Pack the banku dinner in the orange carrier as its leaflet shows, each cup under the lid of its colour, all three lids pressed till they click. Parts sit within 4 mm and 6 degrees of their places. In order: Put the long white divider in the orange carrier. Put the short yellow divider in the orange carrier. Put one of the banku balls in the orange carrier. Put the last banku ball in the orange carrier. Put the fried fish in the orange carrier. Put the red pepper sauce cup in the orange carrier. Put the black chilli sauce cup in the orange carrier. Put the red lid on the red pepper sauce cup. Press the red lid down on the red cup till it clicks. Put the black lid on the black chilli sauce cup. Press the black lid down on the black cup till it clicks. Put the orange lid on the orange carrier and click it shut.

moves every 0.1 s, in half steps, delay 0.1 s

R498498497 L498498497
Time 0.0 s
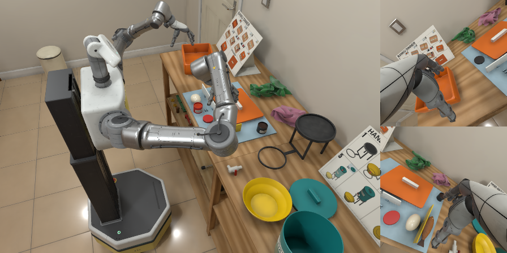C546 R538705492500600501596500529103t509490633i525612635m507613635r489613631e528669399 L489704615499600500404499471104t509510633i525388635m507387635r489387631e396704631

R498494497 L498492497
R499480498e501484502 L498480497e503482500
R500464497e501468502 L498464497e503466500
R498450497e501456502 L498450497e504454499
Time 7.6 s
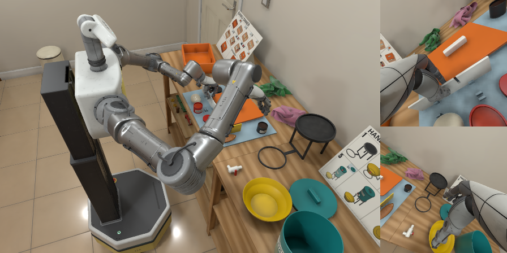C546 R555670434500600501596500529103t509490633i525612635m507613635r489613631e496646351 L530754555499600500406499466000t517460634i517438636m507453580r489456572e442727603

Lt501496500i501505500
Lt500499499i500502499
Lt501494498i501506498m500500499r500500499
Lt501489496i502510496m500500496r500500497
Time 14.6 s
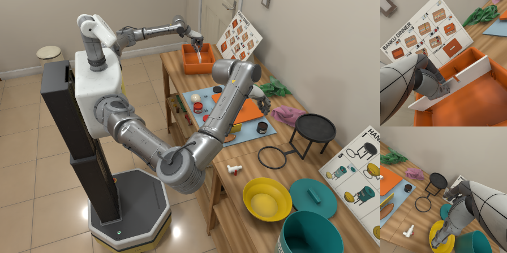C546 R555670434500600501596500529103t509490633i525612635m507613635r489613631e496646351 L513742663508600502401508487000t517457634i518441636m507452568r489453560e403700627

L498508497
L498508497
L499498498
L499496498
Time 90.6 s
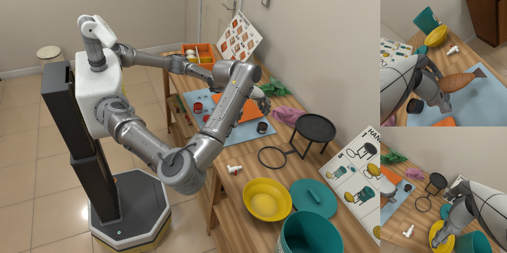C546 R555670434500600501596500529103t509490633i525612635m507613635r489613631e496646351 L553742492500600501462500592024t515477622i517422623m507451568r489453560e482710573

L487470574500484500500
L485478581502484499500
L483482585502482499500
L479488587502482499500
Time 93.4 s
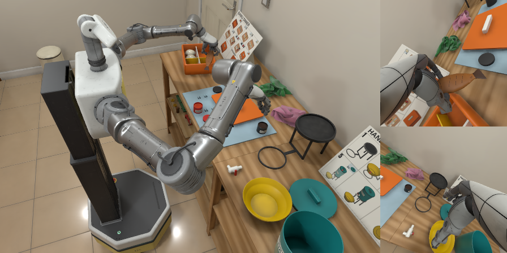C546 R555670434500600501596500529103t509490633i525612635m507613635r489613631e496646351 L532727627505599514403501522024t515477622i517422623m507451568r489453560e419695627

L485500585506482498500t501492498
L484498586506482498500t500492498
L484498586507480499500t500493499
L482498588509480498500t500493499
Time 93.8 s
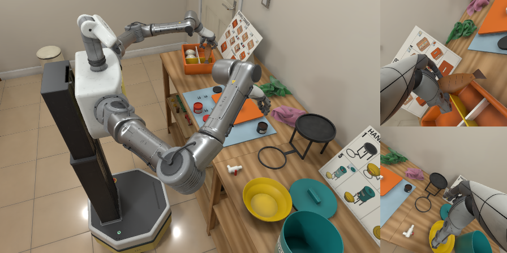C546 R555670434500600501596500529103t509490633i525612635m507613635r489613631e496646351 L529728647504598518400502508024t515476622i517422623m507451568r489453560e417693628

L482498588509482498500t500493499i501506499
L484500586507482499500t500494499i500505500
L498498494500500500500t500495499i500505500
Lt500495500i501505500
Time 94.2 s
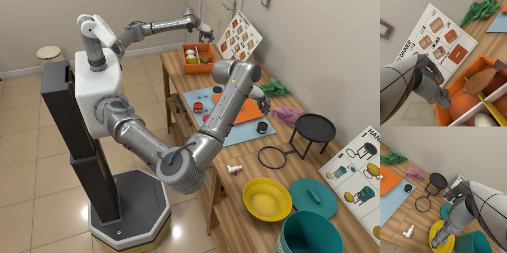C546 R555670434500600501596500529103t509490633i525612635m507613635r489613631e496646351 L526728665501597523400502496009t517467621i518432621m507451568r489453560e417692628

Lt500495500i501504500
Lt500495500i501504500
Lt500495499i500504499
Lt499503502i499497503m500502505r500502505
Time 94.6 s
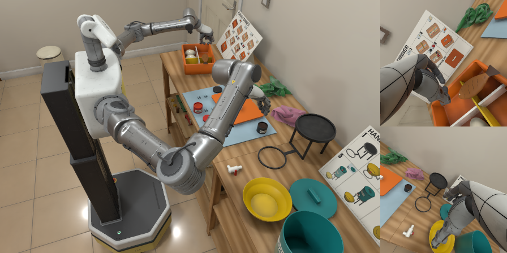C546 R555670434500600501596500529103t509490633i525612635m507613635r489613631e496646351 L527727659502598522400502500000t518461621i520438621m507451568r489453560e416692628

L499498498t499501502i499499503m500502512r500503511
Lt500499502i500502502
Lt501496500i501505500
Lt501495500i501506500
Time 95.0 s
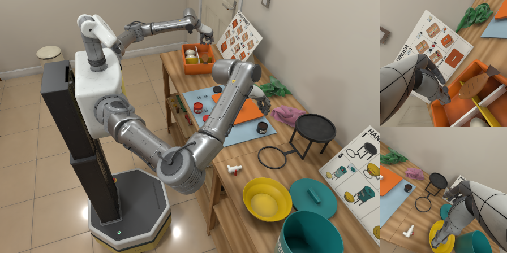C546 R555670434500600501596500529103t509490633i525612635m507613635r489613631e496646351 L527728659502598522400502500000t518460623i519438624m507454579r489457571e416692628

Lt501495500
Lt500499502i499499503
Lt497514510i497482511
Lt494532513i497462512
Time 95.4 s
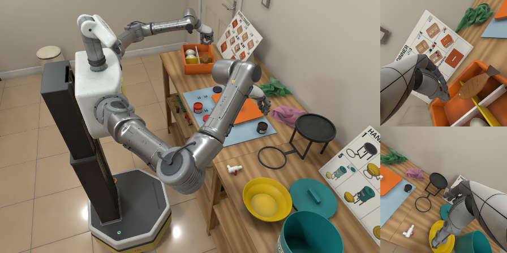C546 R555670434500600501596500529103t509490633i525612635m507613635r489613631e496646351 L527728659502598522400502500000t518457624i519439627m507453580r489456571e416692628

Lt492544508i497455505
Lt495532502i500470499
Lt497521498i501485497
Lt499510498
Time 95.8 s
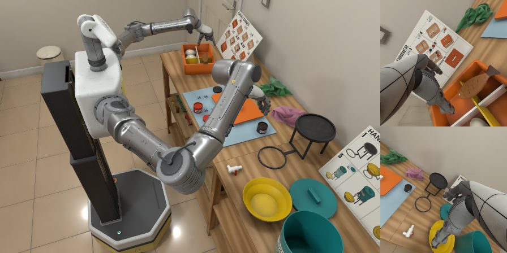C546 R555670434500600501596500529103t509490633i525612635m507613635r489613631e496646351 L527728659502598522400502500063t510501635i516391635m507453580r489456571e416692628

Lt499507498
Lt500502499i500501500
L499500498497500500500t500497500i499505501
L499502498496500498500t501493501i499508501
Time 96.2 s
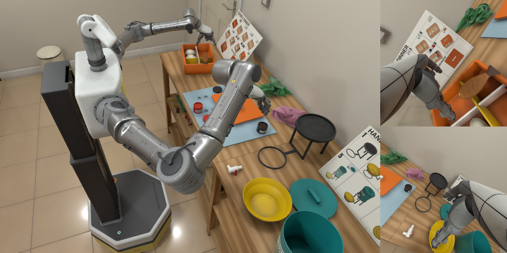C546 R555670434500600501596500529103t509490633i525612635m507613635r489613631e496646351 L527728659502598522400502500071t509508633i517390635m507453580r489456571e416692628

L497506500490500497500t502491500i500509500
L496512501485498497500t501490500i500510500
L496514501480496498500t501490500i500510500
L497516500479496496500t502490500i500510500
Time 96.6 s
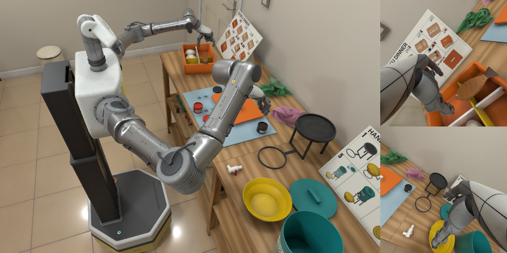C546 R555670434500600501596500529103t509490633i525612635m507613635r489613631e496646351 L527730658504599513400504499053t511497634i516402635m507453580r489456571e416693628

L497516500479498496500t502490500i500510500
L496518501478498494500t501491500i500505500
L496518501478498494500t501497500i500505500
L497520500476496496500t500498500
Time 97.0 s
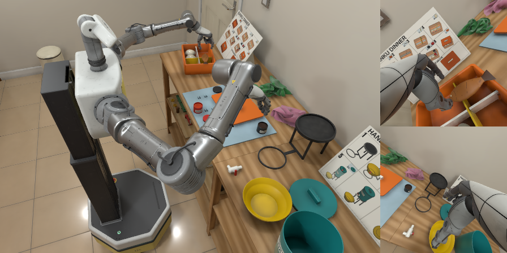C546 R555670434500600501596500529103t509490633i525612635m507613635r489613631e496646351 L527734658507600496400507496036t513485634i516413635m507453580r489456571e417695627

L497518500479496496500t500499500
L497518500479498496500
L497514500482498496500t500498500i501504500
L497508500488498497500t500501500i501500500
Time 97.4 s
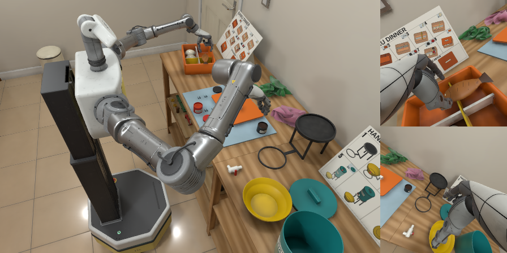C546 R555670434500600501596500529103t509490633i525612635m507613635r489613631e496646351 L527739658510598480401509492033t513484634i516416635m507453580r489456571e419698626

L496504498493498498500i500499500
L498502497496498498500t500499500
L499500498497500500500
hold
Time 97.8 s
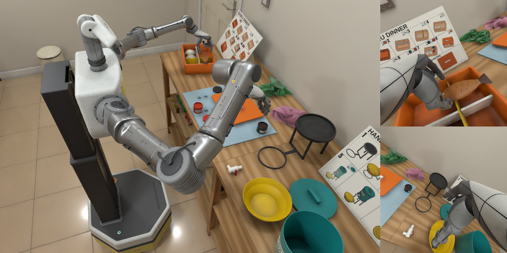C546 R555670434500600501596500529103t509490633i525612635m507613635r489613631e496646351 L526740657512596475401510491033t513484634i517416635m507453580r489456571e420700626

hold
hold
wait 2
L498498497
L498496494
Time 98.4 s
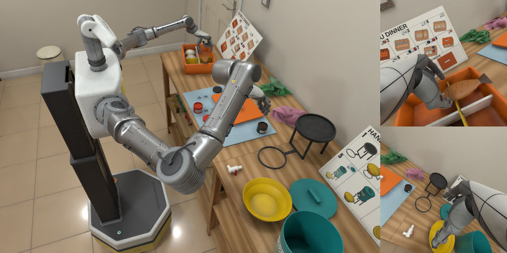C546 R555670434500600501596500529103t509490633i525612635m507613635r489613631e496646351 L526740658511596475401509491032t513483634i516416635m507453580r489456571e420700625

hold
hold
L497498500
hold
L499502498
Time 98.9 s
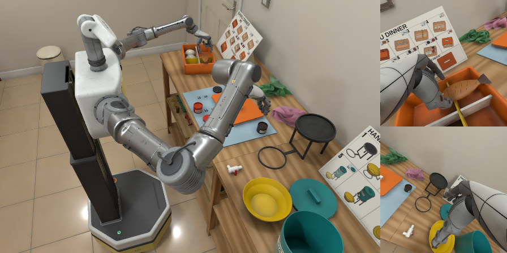C546 R555670434500600501596500529103t509490633i525612635m507613635r489613631e496646351 L526740657511596475401509491032t513483634i516416635m507453580r489456571e420700626

L497510500
L496518501
L497520502500500503500
L497520502
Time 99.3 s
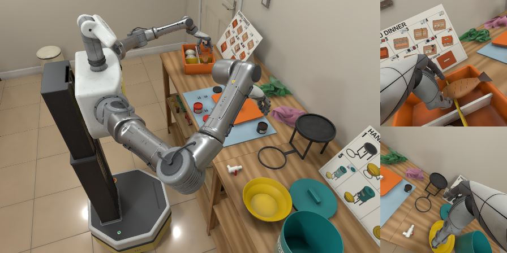C546 R555670434500600501596500529103t509490633i525612635m507613635r489613631e496646351 L526742657511596475401509491032t513483634i516416635m507453580r489456571e420701625

L497514500
L497508500
L499506498
L498504497
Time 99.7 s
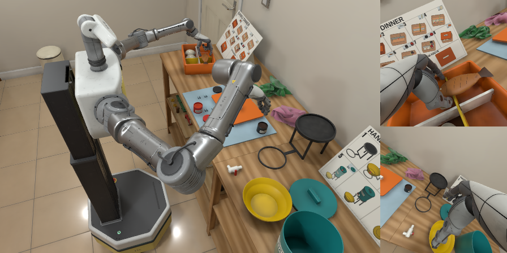C546 R555670434500600501596500529103t509490633i525612635m507613635r489613631e496646351 L526746658510596475401508491032t513483634i516416635m507453580r489456571e421702625

L498502497
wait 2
Li500501500
Lt501496500i500504500
Lt501493500i500508500
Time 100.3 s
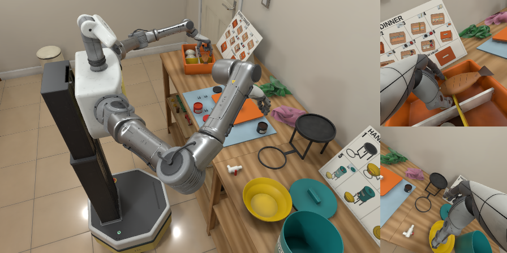C546 R555670434500600501596500529103t509490633i525612635m507613635r489613631e496646351 L526747658510596475401508491032t513483634i516416635m507453580r489456571e421702624

Lt502490500i500510500
Lt501497500i500505500
Lt501497500i500504500
Li500504499
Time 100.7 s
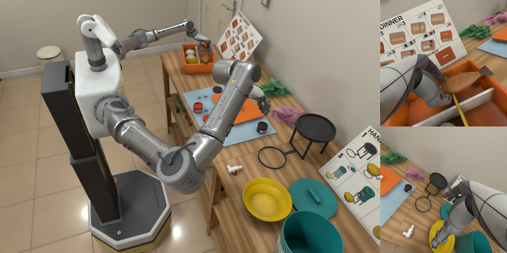C546 R555670434500600501596500529103t509490633i525612635m507613635r489613631e496646351 L526747658510596475401508491021t514476634i517424636m507453580r489456571e421702624

Lt500497499i500505499m500500497r500500497
Lt500495499i500506499
Lt500495499m500500496r500500497
Lt500495499m500500497r500499497
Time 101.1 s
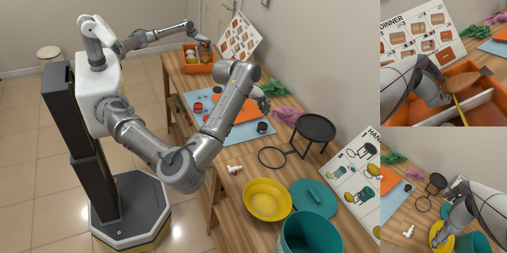C546 R555670434500600501596500529103t509490633i525612635m507613635r489613631e496646351 L526747658510596475401508491020t514476634i516425635m507453578r489456569e421702624

Lt500495499m500500497
hold
hold
Lt500497500i501503500
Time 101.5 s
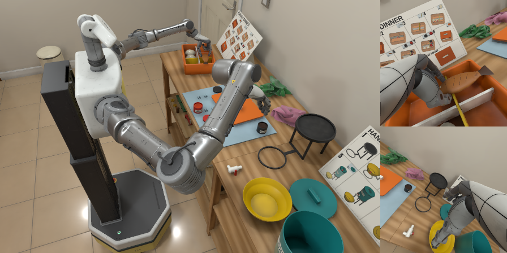C546 R555670434500600501596500529103t509490633i525612635m507613635r489613631e496646351 L526747658510596475401508491020t514475634i516425636m507453574r489455566e421702624

Lt500499500i500501500
Lt500501500i500499500m500500501
hold
Lt500501500i500499500
Lt500501500i500499500
Lt500503500i500497500
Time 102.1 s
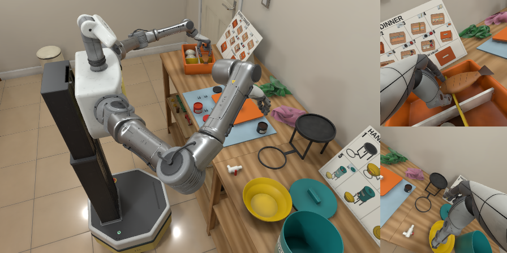C546 R555670434500600501596500529103t509490633i525612635m507613635r489613631e496646351 L526747658510596475401508491022t514477634i516424636m507453575r489455566e421702624

hold
Li500496500m500500502r500501502
Li500498500m500500504r500501504
Lm500500504r500501504
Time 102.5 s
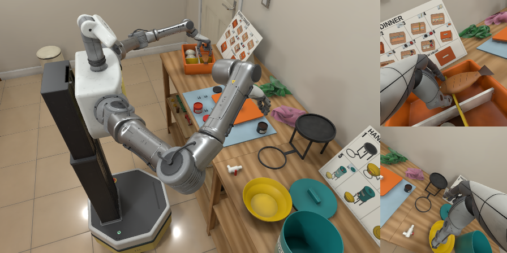C546 R555670434500600501596500529103t509490633i525612635m507613635r489613631e496646351 L526747658510596475401508491027t514479634i516420636m507453576r489456567e421702624

L499498498501500504500m500500503r500500503
L502498499501500507500
L502498499499500508500
L500500497501500507500
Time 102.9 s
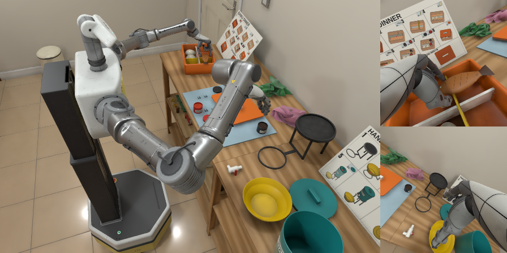C546 R555670434500600501596500529103t509490633i525612635m507613635r489613631e496646351 L526747658507596475400504491027t514479634i516419636m507453580r489456571e423702624

hold
hold
Lm500500501
hold
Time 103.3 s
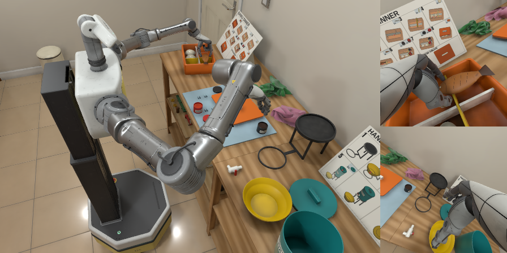C546 R555670434500600501596500529103t509490633i525612635m507613635r489613631e496646351 L526748658504597475400502491027t514479634i516419636m507453580r489456571e424701624

Lt500498500i500504499
Lt501495500i500507499
hold
Lt501496500i500504500
Lt500501500i500499500
